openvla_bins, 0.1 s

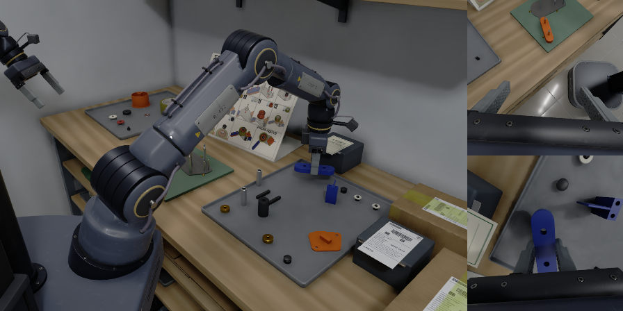R 234 34 1099, 0 88 48, -20 47 -86, 30. L -548 -176 1130, 57 74 35, -7 47 -88, 110. Base. Camera 607, 0 -88 -47

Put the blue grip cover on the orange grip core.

120 118 123 128 127 127 47 128 128 128 128 128 128 255 128 128 128
